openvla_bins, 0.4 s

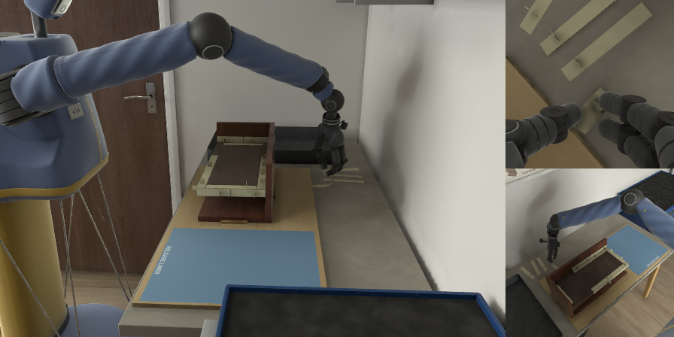R 270 -6 1688, 3 82 57, 62 43 -66, 16, tips 0 -19 176, 15 19 178, -15 20 178. Base. Camera 649, 0 -94 -34

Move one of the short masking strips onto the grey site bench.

89 74 104 119 117 111 26 128 128 128 128 128 128 128 128 128 128 128 128
